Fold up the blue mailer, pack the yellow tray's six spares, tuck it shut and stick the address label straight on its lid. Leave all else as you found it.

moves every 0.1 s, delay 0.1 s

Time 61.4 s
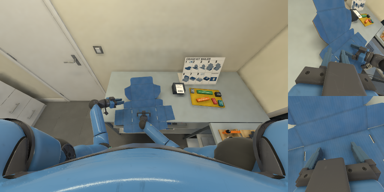C558 R500726343501566575600500499094e551656246 L453689350570557543564475428029e443656252 E500558

hold
L500500501
hold
hold
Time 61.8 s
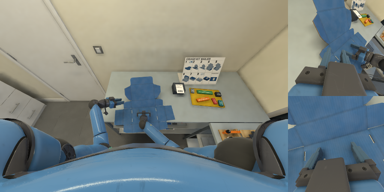C558 R500726343501566575600500499094e551656246 L453689350570557543564475428033e443656251 E500558

hold
hold
hold
L499501502500500500503
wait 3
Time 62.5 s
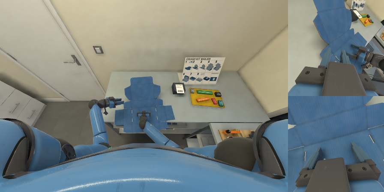C558 R500726343501566575600500499094e551656246 L453689351570557543564475427036e443656252 E500558

L500500501499500500497
hold
hold
hold
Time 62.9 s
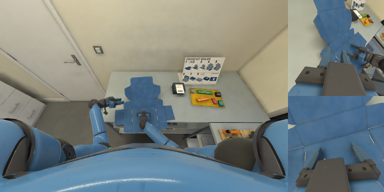C558 R500726343501566575600500499094e551656246 L453689351570557543564475428035e442656252 E500558

R501500500 L501501498499499500497
R502493500498500500497 L502502493498497500504
R504486501496496498500 L504504487495495501500
R507483500494492496494 L505505482493494502510
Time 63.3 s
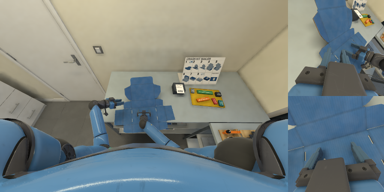C558 R501723342500568573600499501094e552656243 L454690347568559543567472432032e444656247 E500558

R509488499493490494504 L505506477492493503500
R511494499492489493504 L505506475491492503506
R511498499492488493500 L504507476491492503500
R511499500492488492490 L503508477492492503505
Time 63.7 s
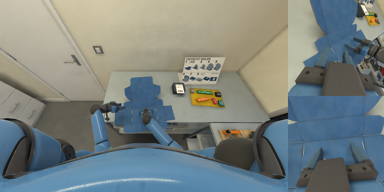C558 R505720343495577564598491519088e554656242 L456693337560568542576467444047e448656237 E500558

R510499500491488492492 L503508477491492502500
R510499500491488493500 L504508476491492502505
R511499499492488493500 L504507476491492503500
R511499499492488492495 L504507475491492503505
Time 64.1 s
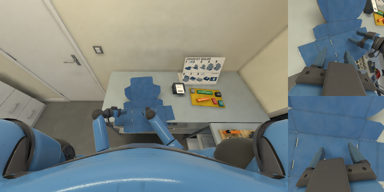C558 R510719342493585552591484538080e553656243 L457696326552576540584464459057e451655227 E500558

R511499499492488492500 L504507475492492502500
R510499500492488493490 L504506476492492502505
R509500500492488493500 L505506476491492502500
R508500500492487494497 L505506476491492503506
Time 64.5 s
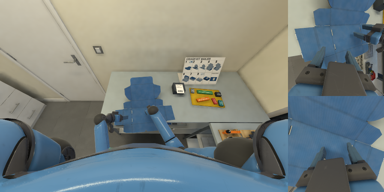C558 R515719342494591540580480557070e552656246 L459699316544582536589463475067e452652217 E500558

R507500500493487494500 L504506476491492503500
R506499500493487495497 L505506476491493503505
R505500500493486496500 L508508475492493503500
R503500501494485496497 L511510474492493504504
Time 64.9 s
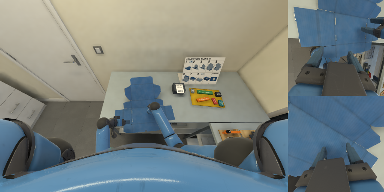C558 R517719342494596529565482574064e550656251 L461702305536589529593465490078e450649208 E500558

R502500500494485496500 L516512475493494506500
R501500500494485497500 L520513478494496507503
R502500501494486497500 L522514483496498507500
R503500501494486496495 L523514487497500507500
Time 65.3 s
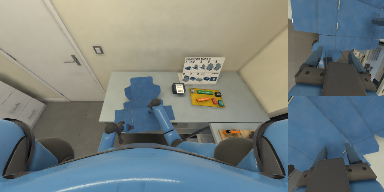C558 R518719342493598518545486588061e549655256 L470708295525594523597475499085e436647204 E500558

R503500501494485496500 L525514487498501508500
R503501501494485497497 L526514488498500508505
R504501500494486497500 L526514488498500507500
R504500501495486497500 L525514488498501507500
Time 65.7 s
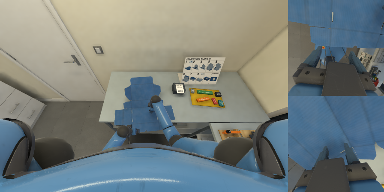C558 R520719342495600508523493597053e547654262 L481714289513597521599487500090e424649215 E500558

R504500501495486497500 L524514488498501507500
R503500500495487497497 L524514489497500507504
R502500500496490497500 L522518491498500506500
R502499501497494498500 L520522493498500504500
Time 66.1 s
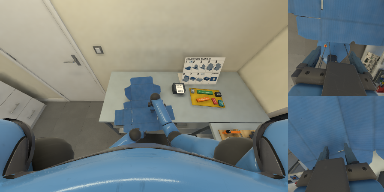C558 R521719343499600500504500600050e546653267 L491721285502598518600498499094e425653228 E500558

L515525497499500502500
R500500500500499500500 L511525501499501501500
R500500499 L507520501
L504512501
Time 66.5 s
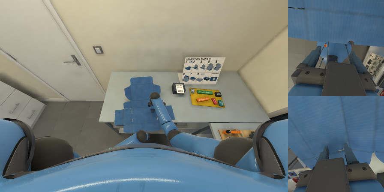C558 R521719343500600499501501600050e546652267 L496732284500599517600501499094e431655233 E500558

L501505500
L501501500
hold
hold
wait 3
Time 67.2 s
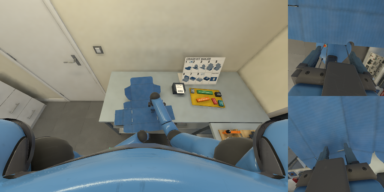C558 R521719343500600499501501600050e546652267 L497733285500599517600500499094e431655234 E500558

L500499499
hold
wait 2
R500500502 L499500502
R500501504 L499500505501500500500
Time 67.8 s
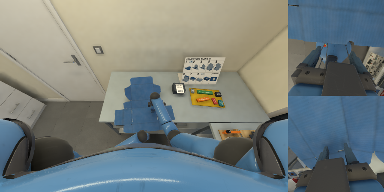C558 R521719343500600499501501600050e546652268 L496733285500599517600500499094e431655234 E500558

R501502506 L500500509
R501503508 L500500512501500500500
R501503510 L500500513502499500500
R501503511 L500499514
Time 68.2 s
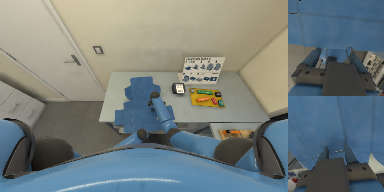C558 R522721346500600499501501600050e545651271 L496733289500598519600500499094e433655234 E500558

R501502511 L500499515501500500500
R501502510 L500500514502500500500
R501502511 L500500514
R501502510 L500500515502500500500
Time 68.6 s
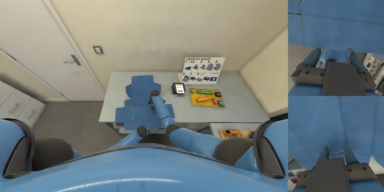C558 R522722351500600499501501600050e544649276 L496733296500598520600500499094e436656235 E500558

R501502510 L500500515
R501503511 L500500515
R500503510 L500500514502500500500
R500502509 L500499513
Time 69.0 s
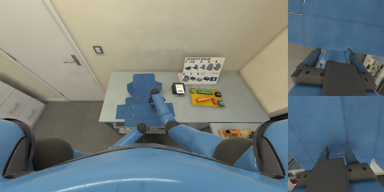C558 R522723356500600499501501600050e543647281 L496733302500597523600500499094e439656237 E500558

R501501507 L500499510
R501500505 L500500506
L500500502
hold
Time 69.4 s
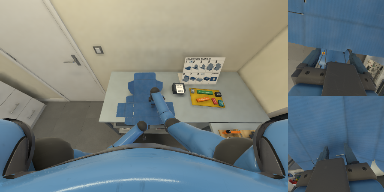C558 R523724358500600499501501600050e543646283 L497733305500597523600500499094e441656238 E500558

R500500500
hold
L500500500501500500500
R501502500 L500500501502500500500
R502504500500499500500 L501500501503500500500
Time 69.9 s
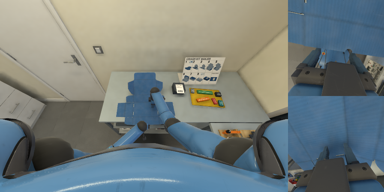C558 R523724358500600499501501600050e543646284 L497733306500597525600500499094e441656238 E500558

R502506501 L502501501506500500500
R502508501500499500500 L502502501509500500500
R502507500500499500500 L502502501510500500500
R502505500500499500500 L503502502511499500500
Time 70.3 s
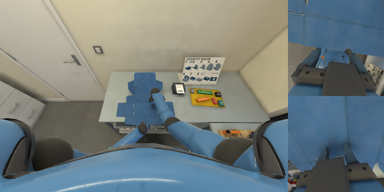C558 R524727358500600499500501600050e543645285 L497734306500593536600500500094e438656237 E500558

R501504500 L502502502511499500500
R500503500 L502502501510500500500
R500504500 L502501501510500500500
R500506499 L502501502510499500500
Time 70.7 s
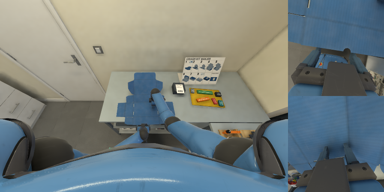C558 R524729359500600499499501600050e543645286 L499735307500586551600500500094e436656237 E500558

R500507499 L502502502507499500500
R500508499 L502501502504500500500
R500509499 L501498502
L500495501
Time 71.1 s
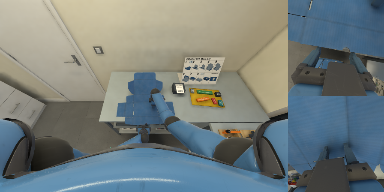C558 R524729360500600500499500600050e543644287 L499735308499582557600500501094e436656238 E500558

L500490501
L500486503
L500484505
L500483506
